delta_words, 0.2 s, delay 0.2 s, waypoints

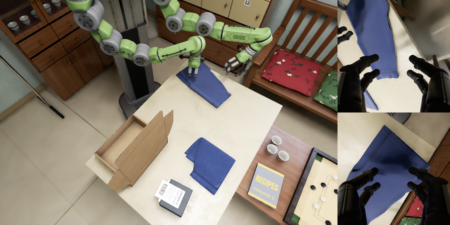R 137 919 867, 5 97 23, 18 -24 95, 62, tips 18 -39 147, 18 39 147, -18 38 147, -18 -39 147. L 361 896 819, -45 88 -14, 85 47 21, 62, tips 18 39 147, 18 -39 147, -18 -39 147, -18 38 147. Base. Camera 995, -2 86 51, 100 2 0

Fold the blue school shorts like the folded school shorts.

R left 2 near 37 tipnear 5 ccw 19 tipright 1 open 1t500500500i500501500m500500500r500500500 L left 33 down 5 away 19 tipnear 1 cw 21 tipright 10 close 1t500500500i500500500m500500500r500500500 B500501500
